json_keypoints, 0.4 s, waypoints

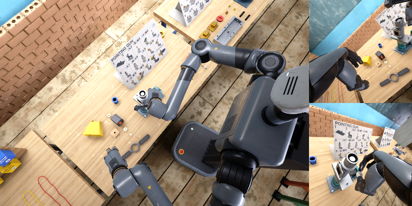R 497 30 295, 10 7 -99, 40 -92 -2, 6, tips 17 29 108, 25 58 109, 6 44 65, -14 42 58. L 470 371 399, 0 0 -100, -94 34 0, 54, tips 17 -12 123, 27 -82 125, 6 -82 125, -13 -41 67. Base. Camera 323 307 1302, 14 -26 -96, -88 -47 0
{"right": {"points": [485.7, 22.0, 413.8, 492.0, 41.9, 294.9, 502.3, 18.2, 294.3], "thumb": [17.3, 28.9, 108.1], "index": [25.0, 58.2, 108.9], "middle": [5.6, 44.2, 64.9], "ring": [-13.5, 42.5, 57.5]}, "left": {"points": [469.7, 370.5, 518.8, 434.7, 383.3, 398.9, 504.3, 358.3, 398.7], "thumb": [16.9, -11.6, 123.4], "index": [26.8, -82.2, 124.7], "middle": [5.6, -81.8, 124.6], "ring": [-13.1, -40.5, 66.6]}, "base": [0.0, 0.0, 0.000]}

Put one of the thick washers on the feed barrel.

{"right": {"points": [486.1, 21.6, 349.5, 493.6, 38.9, 230.6, 501.6, 20.6, 230.1], "thumb": [17.6, 33.8, 105.6], "index": [25.1, 54.3, 106.9], "middle": [5.6, 44.2, 64.8], "ring": [-13.3, 42.6, 57.5]}, "left": {"points": [469.2, 370.6, 454.4, 434.2, 383.4, 334.5, 503.6, 358.5, 334.3], "thumb": [16.9, -11.9, 123.4], "index": [27.1, -82.1, 124.7], "middle": [5.6, -81.4, 124.6], "ring": [-13.3, -40.6, 66.1]}, "base": [0.2, 0.0, 0.000]}
